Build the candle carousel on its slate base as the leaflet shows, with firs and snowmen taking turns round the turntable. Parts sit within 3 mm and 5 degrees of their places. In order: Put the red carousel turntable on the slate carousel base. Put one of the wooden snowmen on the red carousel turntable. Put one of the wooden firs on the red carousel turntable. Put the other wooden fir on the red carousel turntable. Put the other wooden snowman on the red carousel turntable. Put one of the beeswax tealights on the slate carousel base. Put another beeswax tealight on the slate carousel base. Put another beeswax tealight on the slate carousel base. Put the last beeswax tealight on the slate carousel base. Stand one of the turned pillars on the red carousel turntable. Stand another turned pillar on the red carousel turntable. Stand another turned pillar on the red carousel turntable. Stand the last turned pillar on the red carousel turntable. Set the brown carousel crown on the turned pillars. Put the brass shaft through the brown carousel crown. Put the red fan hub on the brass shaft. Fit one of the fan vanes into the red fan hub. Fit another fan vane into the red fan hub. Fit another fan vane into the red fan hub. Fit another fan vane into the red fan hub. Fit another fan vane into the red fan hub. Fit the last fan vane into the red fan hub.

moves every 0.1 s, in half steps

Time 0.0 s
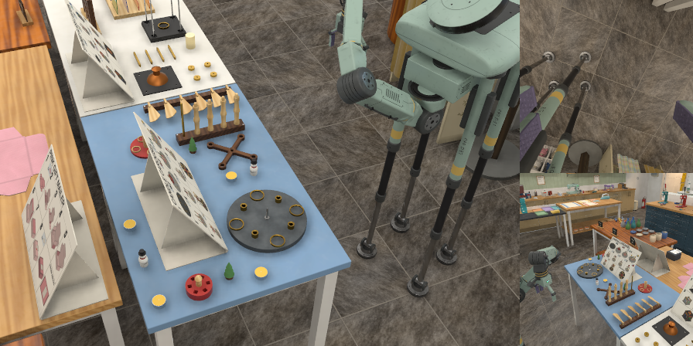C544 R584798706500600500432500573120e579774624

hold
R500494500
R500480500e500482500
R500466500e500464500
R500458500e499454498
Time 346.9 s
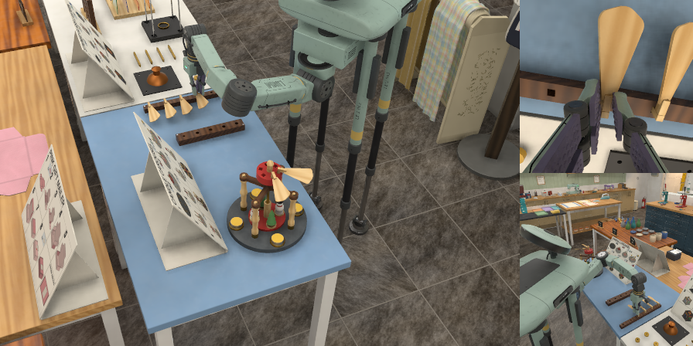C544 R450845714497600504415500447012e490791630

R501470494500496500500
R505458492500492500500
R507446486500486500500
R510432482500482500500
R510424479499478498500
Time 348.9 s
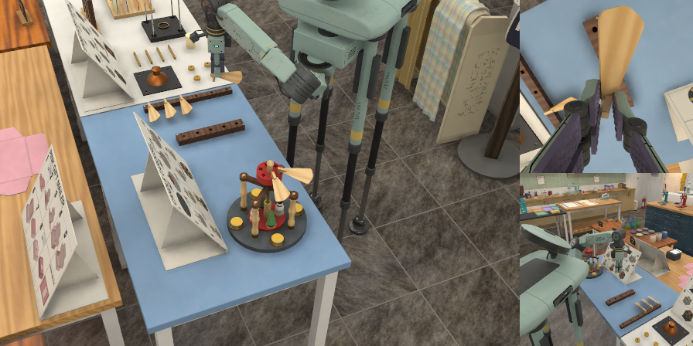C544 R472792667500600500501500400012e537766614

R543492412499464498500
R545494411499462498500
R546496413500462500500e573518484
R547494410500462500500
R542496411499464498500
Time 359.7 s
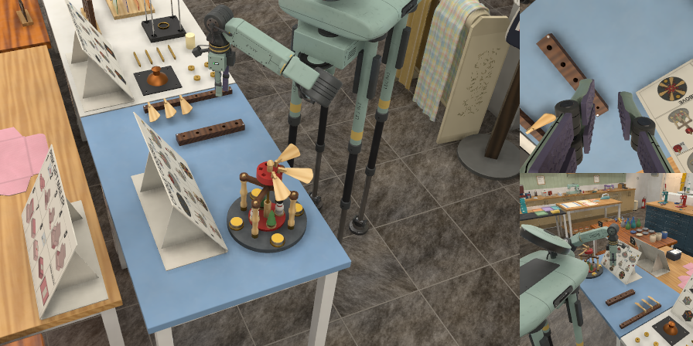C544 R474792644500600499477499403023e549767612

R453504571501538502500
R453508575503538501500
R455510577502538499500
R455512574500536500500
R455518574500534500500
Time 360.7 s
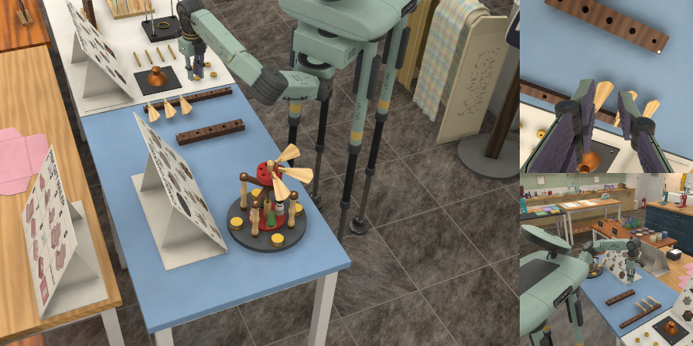C544 R450805683500600501427501432023e510773622

R463564560502516503500
R463566560502516503500
R461566561504516502500
R463564560504514502500
R465562556501512502500
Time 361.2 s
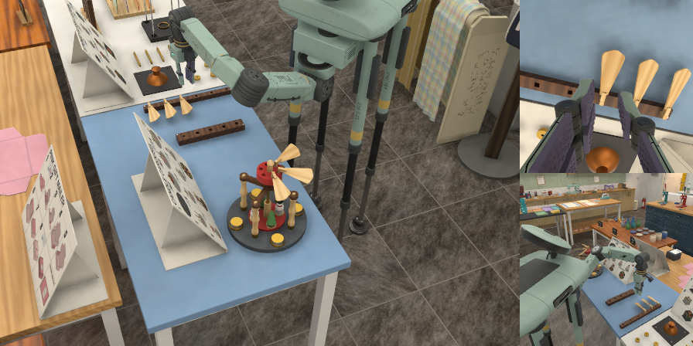C544 R441821698499600503418501442023e497780629

R473558546501510502500
R480554539
R487548528
R494544520501502502500
R496538512
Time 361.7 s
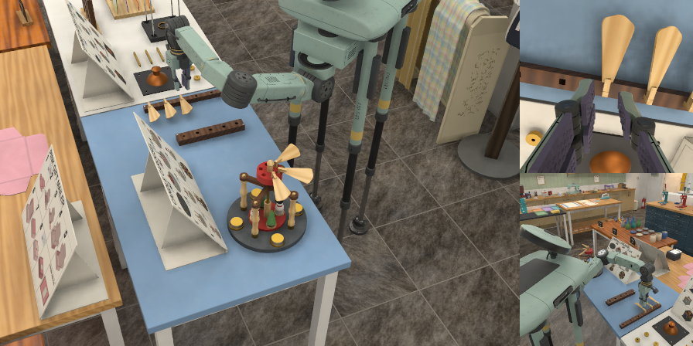C544 R436835708498600503415500447023e489786634

R499528506
R498522501
R499516498
R499510498
hold
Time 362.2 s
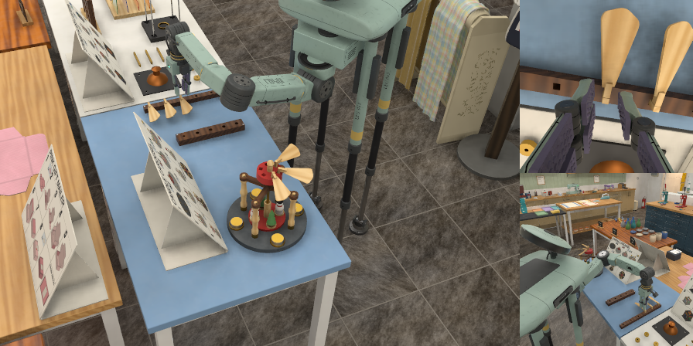C544 R435841709498600504415500448023e488788633

hold
hold
R500504500
R500510500
R500514500
R500516500
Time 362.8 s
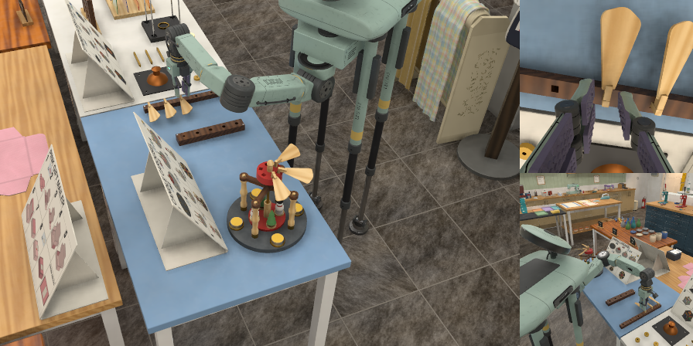C544 R435844709498600504415500448023e488789633

R500516500503502501500
R499516498
R499514498500500500500
R500512500
R501508502
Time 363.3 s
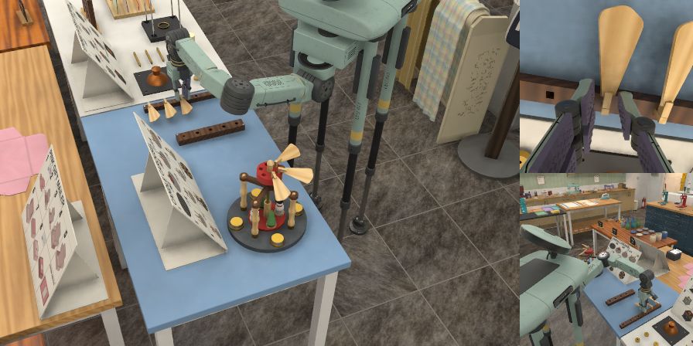C544 R435847709498600504415500448023e488791632

R500506500
R500504500
hold
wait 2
R500500500500500500486
hold
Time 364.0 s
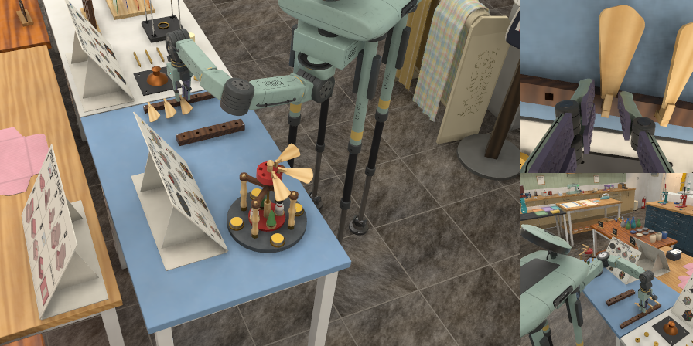C544 R435848709498600504415500448023e488792632

hold
hold
hold
hold
R500500500500500500496
hold
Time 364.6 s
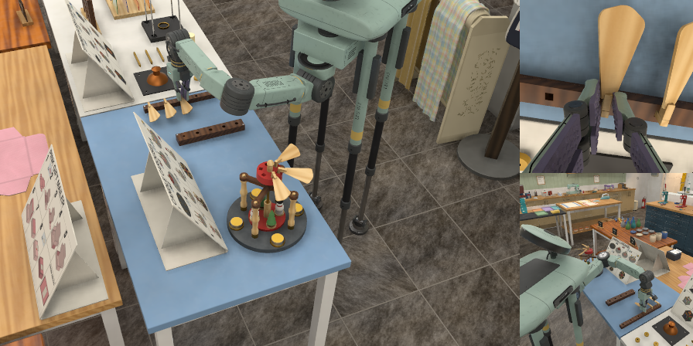C544 R435848709498600504415500448012e488792632

hold
hold
hold
R500494500
R500488500
R500484500
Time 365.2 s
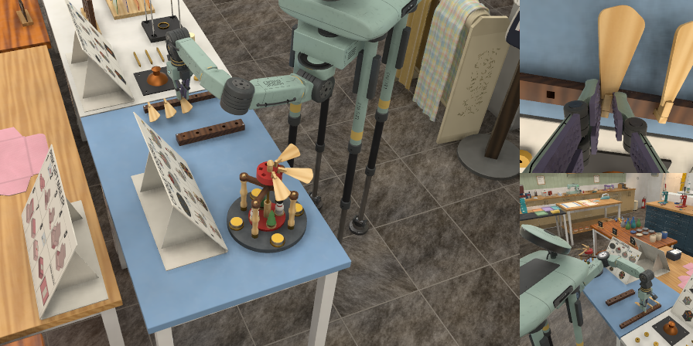C544 R435846709498600504415500448012e488791632

R500482500
R502478499500498500500
R503472498500494500500
R506464494500488500500
R508456490500480500500
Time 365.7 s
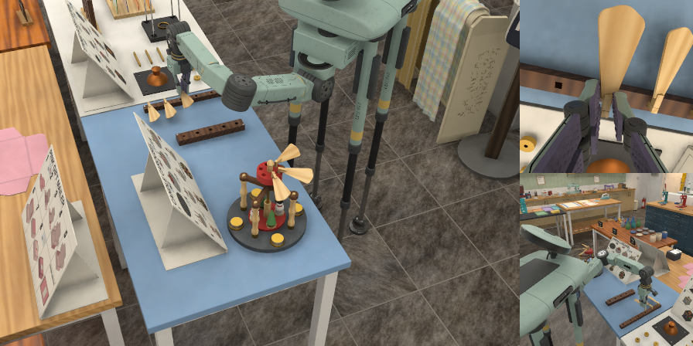C544 R436839708497600504418500443012e489788632

R512450485500472500500
R512446482500466500500
R514442481499464498500e517476494
R514438481499462498500e510492493
R517440479499462498500e513490491
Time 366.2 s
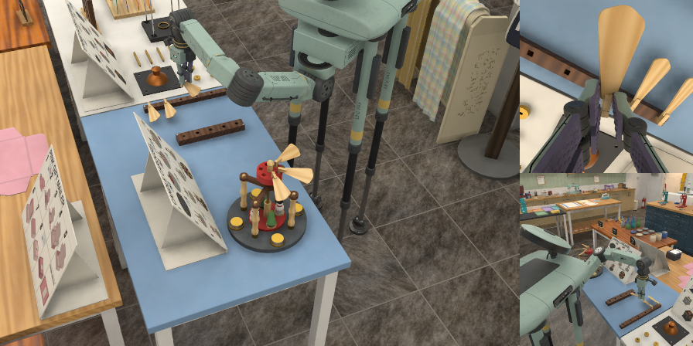C544 R440824704496600503440500420012e494781631

R520442475499462498500
R527444468499462498500
R532446458499462498500
R537452450499462498500
R539454446500462496500
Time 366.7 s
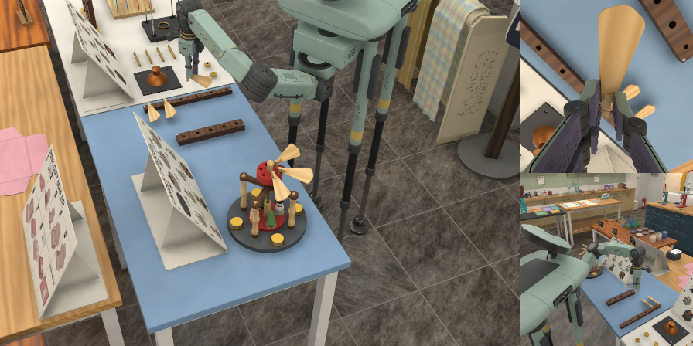C544 R447810694496600502470500404012e504773626

R539456446500462496500e538498473
R538456445498462497500e533506474
R537458443498462497500e541494476
R540456443500462496500
R540456443500464496500
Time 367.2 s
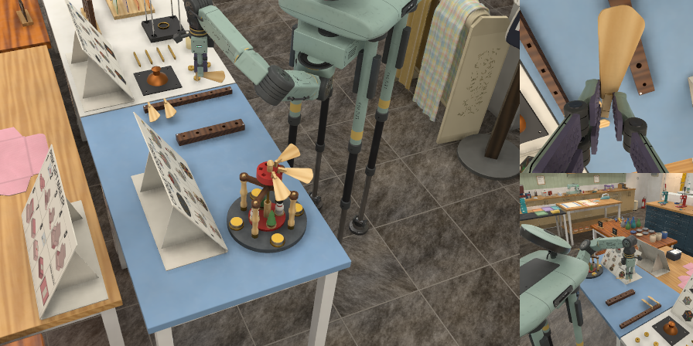C544 R458799679498600501504501400012e516771619

R539460442500462496500
R537466440499462498500
R535472437499462498500
R535482432499462498500
R534490431501462497500
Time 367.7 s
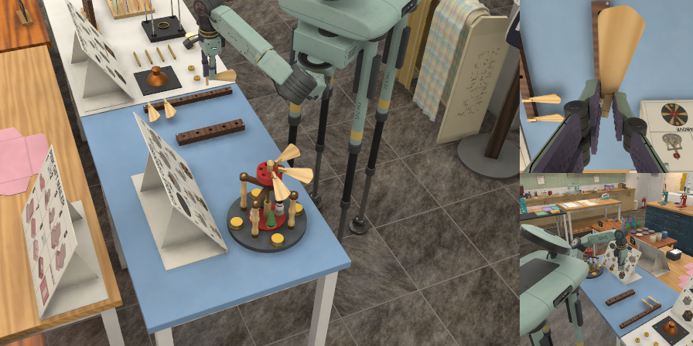C544 R466792664500600500534500406012e532767615

R534496428499462498500
R533496426500462500500
R533496429500462500500e558508486
R533494429499462498500e553508490
R533496429499462498500
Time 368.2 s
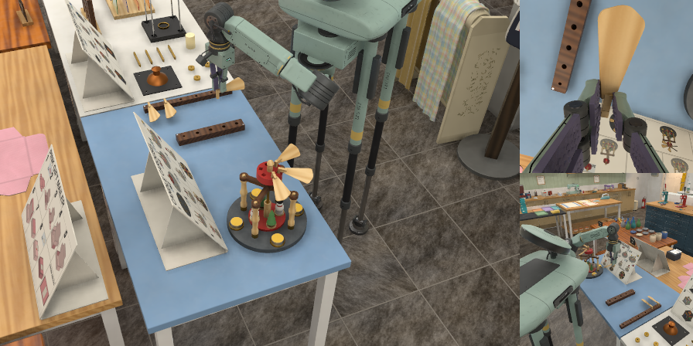C544 R476790644500600501567500426012e548768611

R533498429499464498500
R533498426500462500500
R533498426500462500500
R534496428497464499500
R534494428497462499500
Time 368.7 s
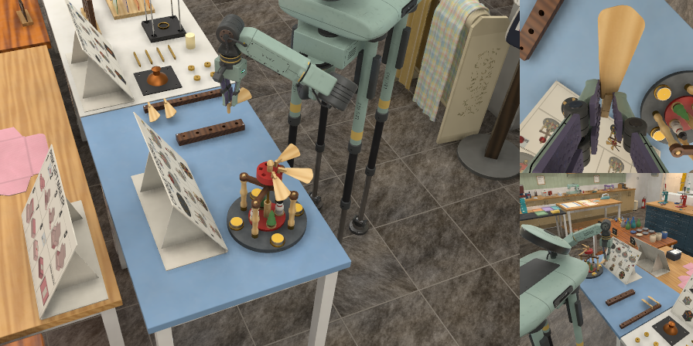C544 R483790627500600501586500449012e562769610

R533494429500462500500
R533496429500462500500
R534498428499462498500
R537496428499462498500
R536498431499462498500
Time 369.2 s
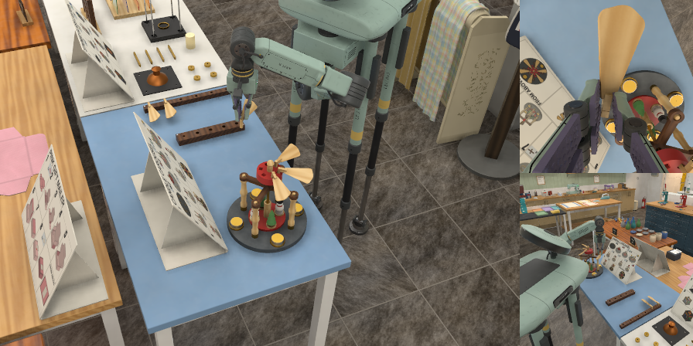C544 R493788606500600501599500485012e572769612

R536500431498462501500e525506503
R534502428498462501500e523506502
R533502426500464500500
R533500426499462498500
R531500430497464499500
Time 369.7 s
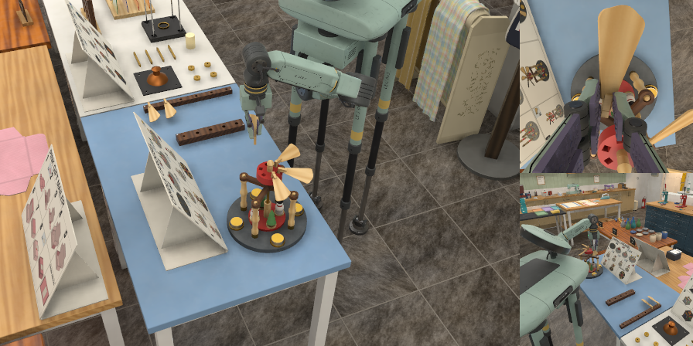C544 R501789589500600501599500516012e577769613

R528500437497468499500
R525502443498470501500
R520502454497476502500
R517502463495482503500
R513502472495488503500
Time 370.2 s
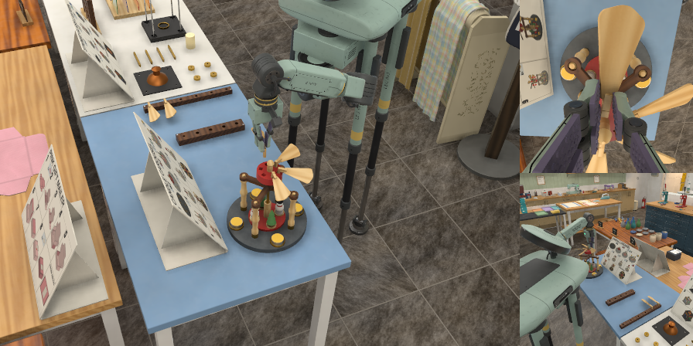C544 R508789574498600499592502540012e579769613

R512504478497490502500
R508506483
R503508491498496501500
R501508497
R500506500
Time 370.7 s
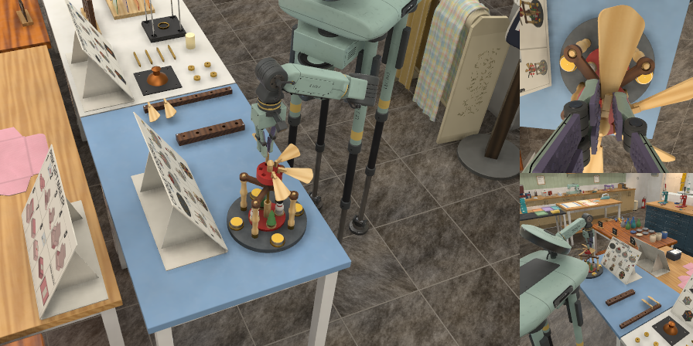C544 R509791571497600497590504544012e581770613

hold
hold
hold
R500502500
R500504500
R499506498
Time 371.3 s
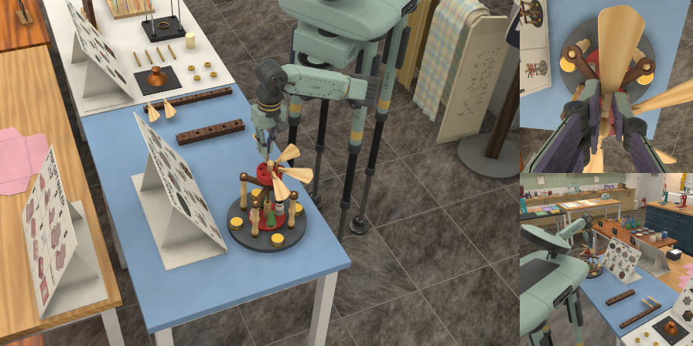C544 R509791571497600497590504544012e581770613

R499506498499500498500
R500506500
R500508500
R500508500
R499508498
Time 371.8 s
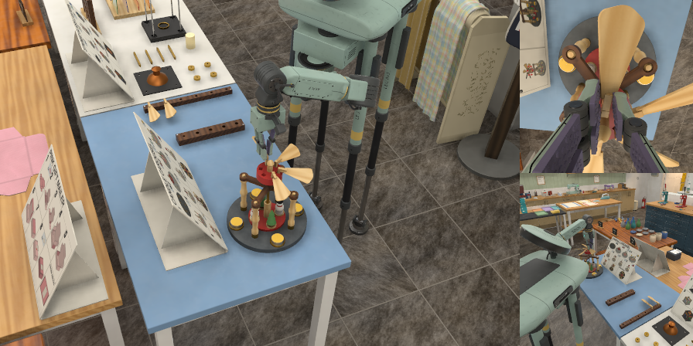C544 R509793571498600496590503544012e581771613

R500506500
R502506499
R502506499
R502506499
R500506500
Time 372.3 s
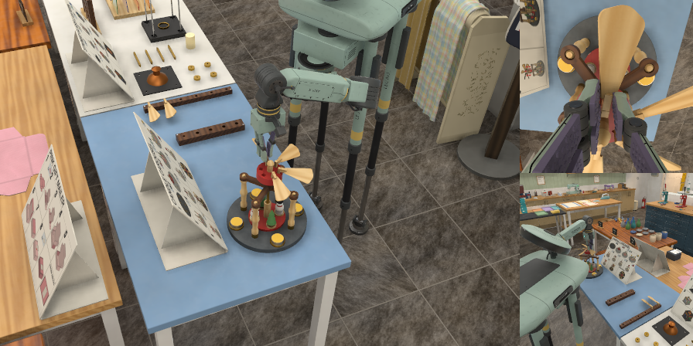C544 R509795571498600496590503544012e582772613

R500506500
R500504500
R500502500
R500502500
hold
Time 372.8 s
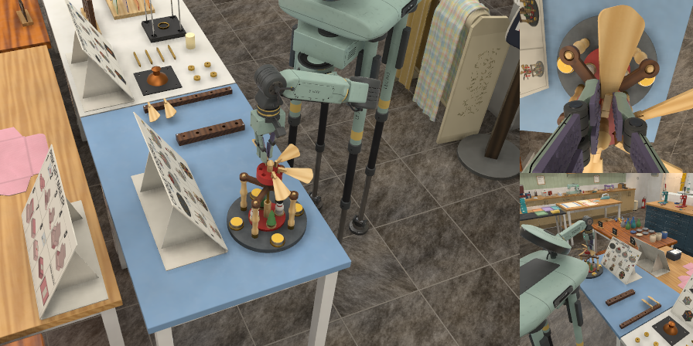C544 R509796571498600496590503544012e582772613

R500502500
R500504500
hold
hold
R500502500
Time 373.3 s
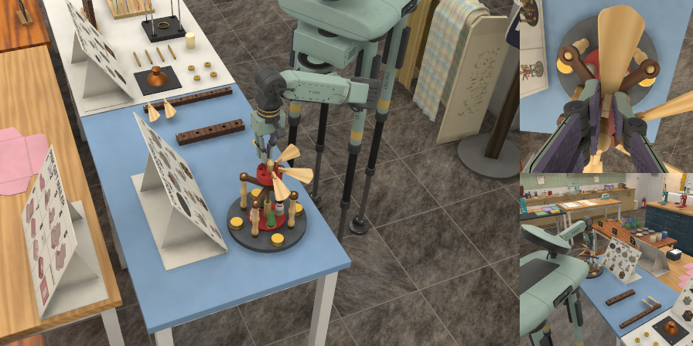C544 R509796571498600496590503544012e582772612

hold
R500504500
hold
R500504500
R500506500
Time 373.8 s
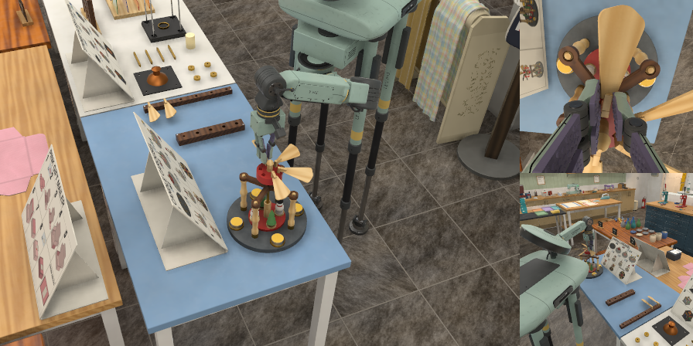C544 R509797571498600496590503544012e583773612

R500500500
hold
hold
hold
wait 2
R500500500500500500515
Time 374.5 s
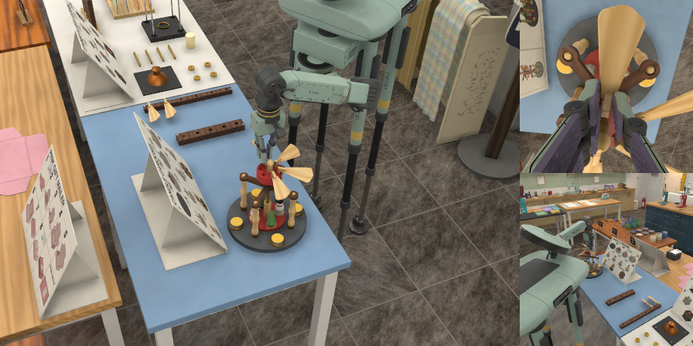C544 R509797571498600496590503544012e583773612

R500500500500500500509
hold
hold
hold
R500496500
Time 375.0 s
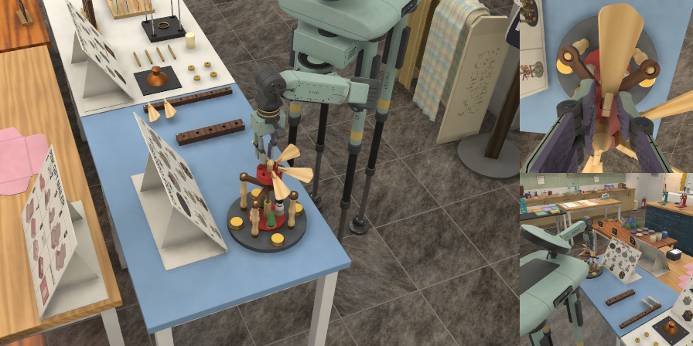C544 R509797571498600496590503544021e583773612

R500490500
R500482500
R502478499
R502478499
R503478501
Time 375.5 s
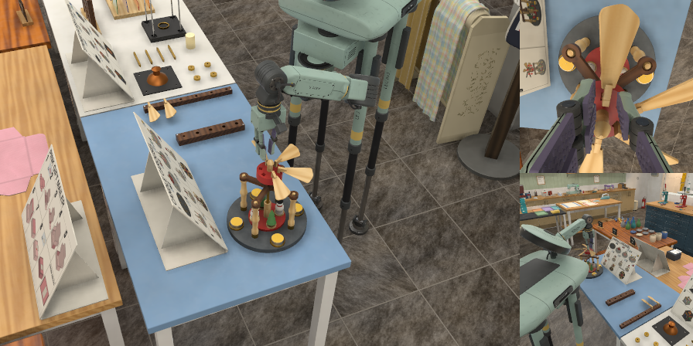C544 R509792571498600496590503544021e581771613

R500480500
R500480500
R500484500
R501488502
R500494500
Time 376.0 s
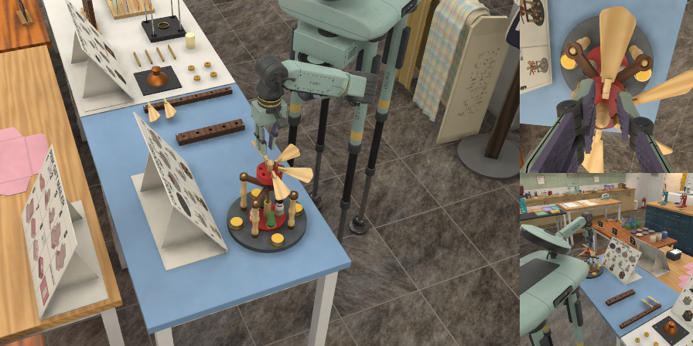C544 R509788571498600496590503544021e580769614

R500498500
R500500500
hold
R498500501
R492500513500506500500
R481498529500516500500
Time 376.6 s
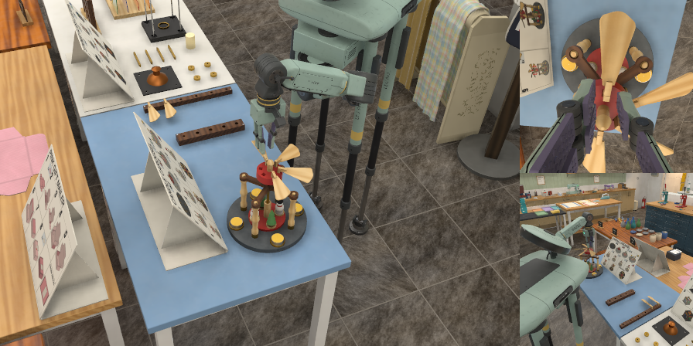C544 R508788573498600496591503541021e579768614

R472498545500526500500
R468498554500530500505
R464500562500536500500
R462500563500538500500
R458502563502538499497
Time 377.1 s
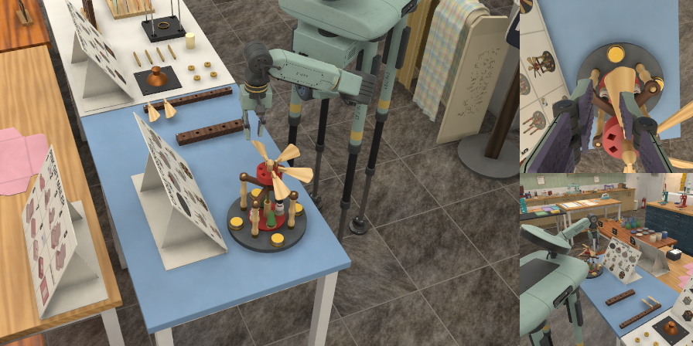C544 R500787586497600496599503516026e578768614

R456502562502538499500
R458504560503538501500
R458504560501538502500
R460504559502538499500
R460504559502538499500e464508488
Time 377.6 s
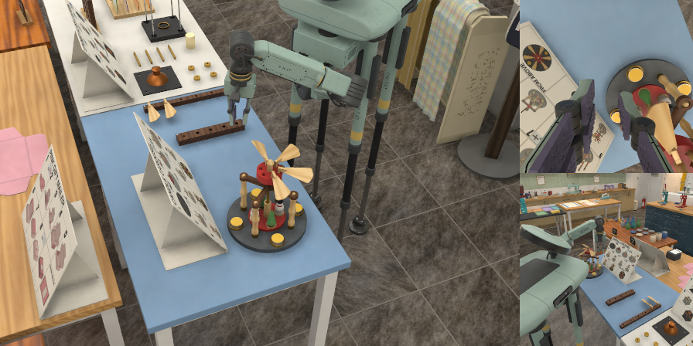C544 R488788604497600498598502478023e571769612

R460504559500538500500
R461506558500538500500
R461506558502538499500
R463506557502536499500
R461506558500538500500
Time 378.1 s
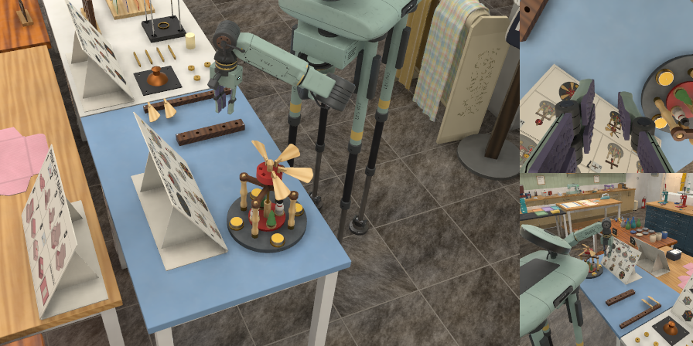C544 R478790619498600499585502447023e561770610

R461504558500538500500
R460504559502538499500
R461506558502536499500
R460506557500538500500
R460506557500538500500
